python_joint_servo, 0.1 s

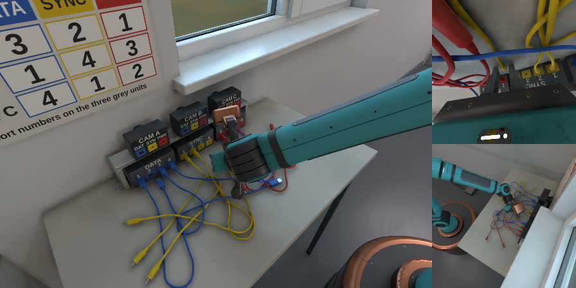R joints -53 8 119 118 -44 -79, 577 463 17, 72 -6 -69, 8 100 0, 21. Camera 131 655 506, 70 -26 -66, -37 -93 -3
arm.servo_j([-0.929, 0.132, 2.073, 2.067, -0.770, -1.381])
arm.gripper.move(0.021)

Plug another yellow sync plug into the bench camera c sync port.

arm.servo_j([-0.929, 0.133, 2.072, 2.068, -0.770, -1.382])
arm.gripper.move(0.000)
